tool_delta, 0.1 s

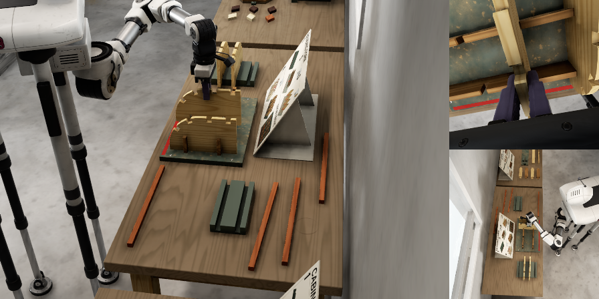R -85 954 1629, 1 100 0, -17 0 -99, 12. Base. Camera 1125, -2 58 81, 100 3 0

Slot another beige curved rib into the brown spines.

R500500512500500500488
